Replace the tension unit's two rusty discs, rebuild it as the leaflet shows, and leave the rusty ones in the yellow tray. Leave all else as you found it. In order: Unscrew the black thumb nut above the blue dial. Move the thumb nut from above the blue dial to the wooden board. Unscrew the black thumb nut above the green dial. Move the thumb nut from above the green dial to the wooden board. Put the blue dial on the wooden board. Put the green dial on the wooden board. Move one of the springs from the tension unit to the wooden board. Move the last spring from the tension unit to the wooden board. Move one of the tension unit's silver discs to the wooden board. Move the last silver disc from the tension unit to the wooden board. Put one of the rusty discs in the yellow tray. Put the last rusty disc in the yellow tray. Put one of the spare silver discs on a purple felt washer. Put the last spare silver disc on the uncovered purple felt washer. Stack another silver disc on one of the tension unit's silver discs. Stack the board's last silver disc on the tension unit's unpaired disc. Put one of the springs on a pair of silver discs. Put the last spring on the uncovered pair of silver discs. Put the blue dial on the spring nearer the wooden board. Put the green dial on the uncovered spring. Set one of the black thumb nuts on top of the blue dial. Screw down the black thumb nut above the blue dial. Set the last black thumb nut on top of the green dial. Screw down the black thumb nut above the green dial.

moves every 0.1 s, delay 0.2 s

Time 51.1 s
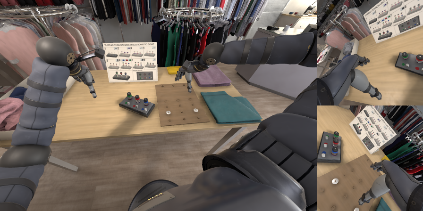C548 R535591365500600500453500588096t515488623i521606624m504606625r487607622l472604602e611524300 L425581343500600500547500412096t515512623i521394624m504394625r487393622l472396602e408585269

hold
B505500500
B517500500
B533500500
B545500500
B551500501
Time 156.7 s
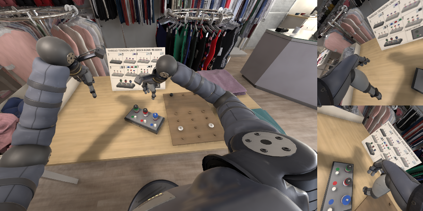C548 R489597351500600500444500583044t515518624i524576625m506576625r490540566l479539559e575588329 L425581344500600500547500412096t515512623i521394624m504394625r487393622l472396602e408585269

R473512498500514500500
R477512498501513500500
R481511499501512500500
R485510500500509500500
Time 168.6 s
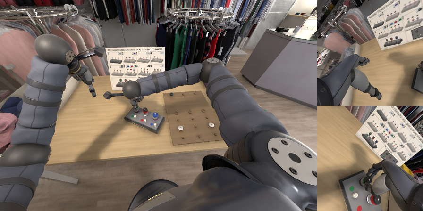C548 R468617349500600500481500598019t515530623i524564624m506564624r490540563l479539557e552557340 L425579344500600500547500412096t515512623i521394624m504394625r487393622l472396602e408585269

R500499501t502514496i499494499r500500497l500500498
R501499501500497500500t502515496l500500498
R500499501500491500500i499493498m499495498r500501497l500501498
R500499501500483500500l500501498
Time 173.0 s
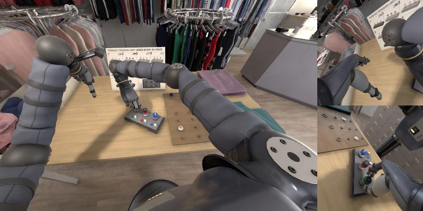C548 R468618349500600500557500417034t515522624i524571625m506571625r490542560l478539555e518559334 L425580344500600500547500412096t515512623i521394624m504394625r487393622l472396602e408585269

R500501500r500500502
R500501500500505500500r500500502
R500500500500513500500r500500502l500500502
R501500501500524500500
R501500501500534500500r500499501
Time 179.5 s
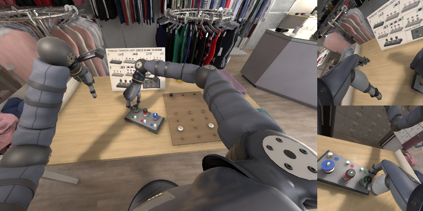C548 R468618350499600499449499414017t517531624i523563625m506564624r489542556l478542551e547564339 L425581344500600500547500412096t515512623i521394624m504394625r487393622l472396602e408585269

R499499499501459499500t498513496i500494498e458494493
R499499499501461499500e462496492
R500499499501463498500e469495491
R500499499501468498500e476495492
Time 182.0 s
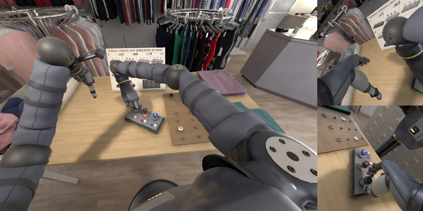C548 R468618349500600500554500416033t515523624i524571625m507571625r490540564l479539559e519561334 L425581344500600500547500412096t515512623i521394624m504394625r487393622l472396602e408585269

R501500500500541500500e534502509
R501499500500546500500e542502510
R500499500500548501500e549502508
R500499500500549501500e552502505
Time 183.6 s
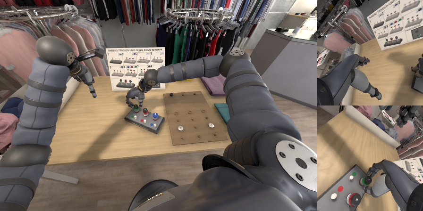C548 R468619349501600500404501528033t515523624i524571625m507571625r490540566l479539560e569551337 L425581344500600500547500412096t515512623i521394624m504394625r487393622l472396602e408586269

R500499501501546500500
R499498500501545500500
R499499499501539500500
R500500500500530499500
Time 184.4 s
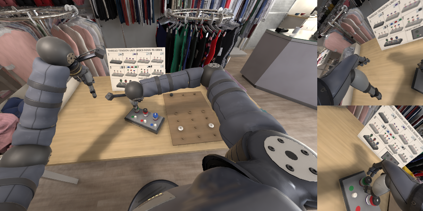C548 R468618349499600500479500598033t515523624i524571625m507571625r490540566l479539560e553562339 L425581344500600500547500412096t515512623i521394624m504394625r487393622l472396602e408585269

Rt500501500i500499500m500499500
Rt500505499m500497499r500500499
Rt500501500m500498500r500501500
Rt500502500m500499500r500501500
Rt501507499i499496499m500496499r500500499l500500498
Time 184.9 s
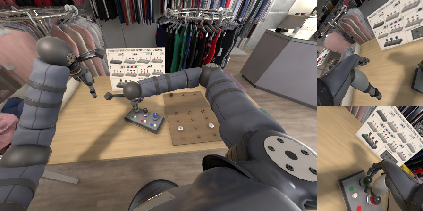C548 R468618349500600500481500598031t515524624i524570625m507570625r490540566l479539560e552562339 L425581344500600500547500412096t515512623i521394624m504394625r487393622l472396602e408585269

Rt500499500i500499500m499500500r500499500l501500500
Rt500504499i500498500m500497499l500500499
Rt500510498i500496500m500495499r500500497l500501498
Rt501515496i499493498m500492497r500500497l500500497
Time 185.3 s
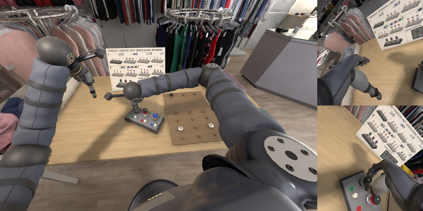C548 R468618349500600500481500598025t515527624i523568625m506567625r490540565l479539559e552562339 L425581344500600500547500412096t515512623i521394624m504394625r487393622l472396602e408585269

Ri499495499m500495499r500500497l501501497
Rt501513496i499494498m500494498r500500497
R500499501i500494499l501501498
Rr500500497l500500498
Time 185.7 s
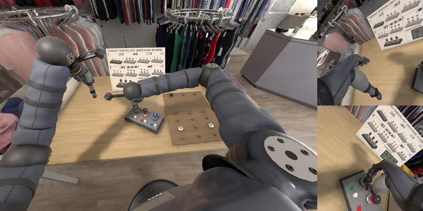C548 R468618349500600500481500598018t515531623i523565624m506564624r490540562l479540556e552562339 L425581344500600500547500412096t515512623i521394624m504394625r487393622l472396602e408585269

R500498501t501514496m499494498l500500498
R499498500500498500500r500501497l500500498
R499498501500491500500i499494498l500501498e507495500
R500498501500483500500e514494499
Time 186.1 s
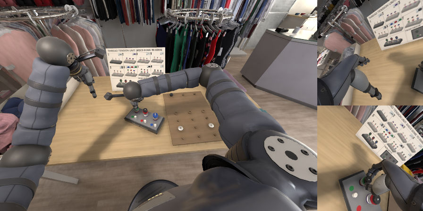C548 R468618349500600500480500598018t515531623i524564625m506563624r490540559l479540553e552562339 L425581344500600500547500412096t515512623i521394624m504394625r487393622l472396602e408585269

R500498501500474501500e524495498
R500499501500467501500t501515496r500501499l500501499e528496496
R500499500500463500500
R500499500500460500500
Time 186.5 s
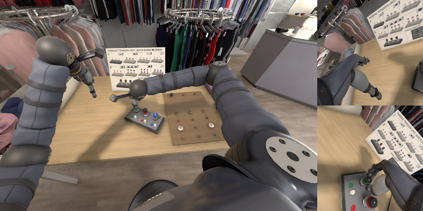C548 R468618349500600500451500587018t515530623i524564624m506562624r490541557l479541551e559560339 L425580344500600500547500412096t515512623i521394624m504394625r487393622l472396602e408585269

R500499500500459501500r499502499
R499499500500460501500
R499499500500462501500
R499499500500464501500
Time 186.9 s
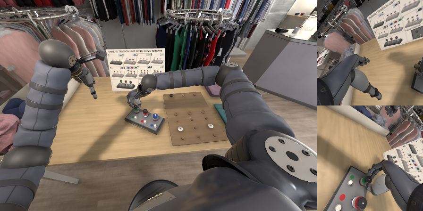C548 R468620349501600500411501545017t516531624i524565625m506562624r490543556l478542551e569560337 L425582344500600500547500412096t515512623i521394624m504394625r487393622l472396602e408586268

R499499499500464501500
R499500499500463500500
R499500499500462500500
R499499499499460500500
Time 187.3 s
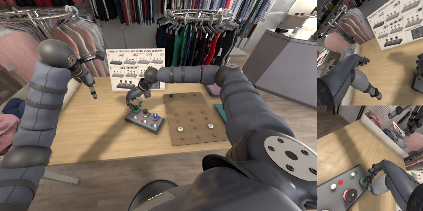C548 R468619349500600500400500491017t516531624i524565625m506562624r490543556l478542551e569561337 L425582344500600500547500412096t515512623i521394624m504394625r487393622l472396602e408586268

R499499499499459500500
R499499499500459500500
R500499498500459500500e462501503
R500499498500459499500e458497502
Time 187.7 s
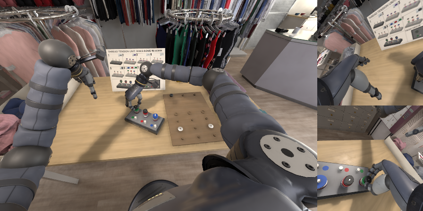C548 R468619349500600500423500436017t516531624i524565625m506562624r490543556l478542551e559567338 L425582343500600500547500412096t515512623i521394624m504394625r487393622l472396602e408586268

R500499499501459499500e457497499
R500500498501459499500e457497496
R500500498500459499500e458496493
R500500499500460498500e459495492
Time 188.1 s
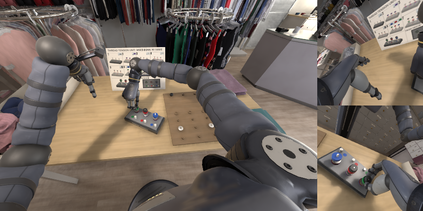C548 R468618349499600500475500403017t516532624i524565625m506562624r490543556l478542551e542565339 L425581343500600500547500412096t515512623i521394624m504394625r487393622l472396602e408585269

R501500499501461498500t499514495e465495492
R501500499501464499500e473492492
R501500499501471499500e480489494
R501500499501479498500e486491495
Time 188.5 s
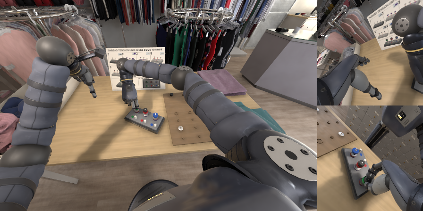C548 R468618349499600499533500406017t516531624i524565625m506562624r490543556l478542551e525563336 L425581343500600500547500412096t515512623i521394624m504394625r487393622l472396602e408585269

R501500499501488498500
hold
hold
Rt499513496i499494499m501496499
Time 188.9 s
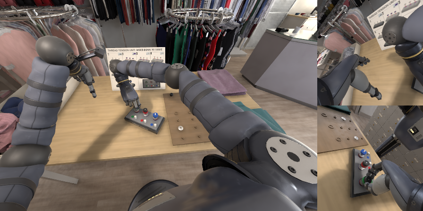C548 R468617349499600500556500417017t515531623i524564624m506562624r490543556l478542551e519560334 L425580343500600500547500412096t515512623i521394624m504394625r487393622l472396602e408585269

Rt499511497i499495499m501497499
Rt500505499i500498500m500498500
Rt501500500i500501500m499500500
R501500500500500500500t500499500i500502500m499502500
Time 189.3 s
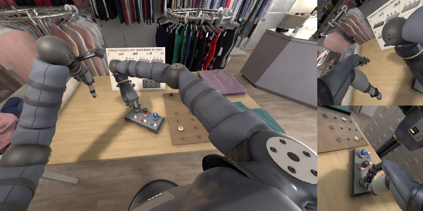C548 R468617349500600500556500417018t515531624i524564625m506562624r490543556l478542551e519560334 L425580344500600500547500412096t515512623i521394624m504394625r487393622l472396602e408585269

Rt500498500i500504500m500503500
Rt500497500i500504500m500504500
Rt500497500i500502500m500504500
Rt500497500
Rt500497500i500501500m500503500r500499502l500499501
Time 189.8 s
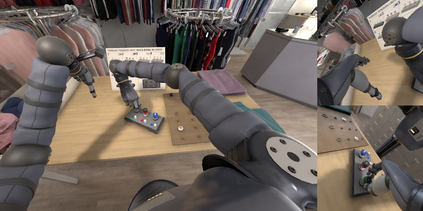C548 R468618349500600500557500418025t515527624i524569625m506566624r490543556l478542551e519560334 L425580344500600500547500412096t515512623i521394624m504394625r487393622l472396602e408585269

Rt500497500i500502500m501503501r500498506l501498505
Rr500499504l500498504
Rr500499506l501498506
Rm500501500r500499505
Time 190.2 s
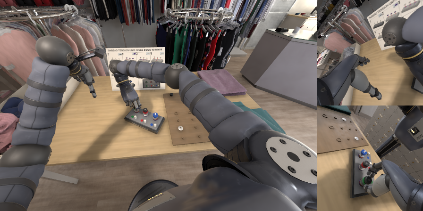C548 R468618349500600500557500417031t515524624i524570625m506570625r490541560l479540554e519560334 L425580344500600500547500412096t515512623i521394624m504394625r487393622l472396602e408585269

R500500500500507500500l500500504
R500500499500515500500
R501500499500526500500r500500501l500500501
R501500500500536500500e527503508
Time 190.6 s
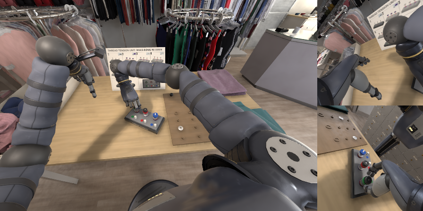C548 R468618349500600500550500413033t515523624i524571625m506571625r490540565l479539559e519560334 L425580344500600500547500412096t515512623i521394624m504394625r487393622l472396602e408585269

R500500500500543500500e535502509
R500500500500547500500e543503509
R500500500500549501500e551503507
R501500500500549501500e552501505
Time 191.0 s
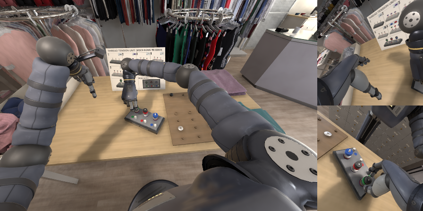C548 R468618349501600501496501400033t515523624i524571625m506571625r490540566l479539560e530562337 L425581344500600500547500412096t515512623i521394624m504394625r487393622l472396602e408585269

R501500500500549501500e552498501
R501500500500549501500e549495498
R500499500500549501500e544490496
R500499499500548501500e536481496
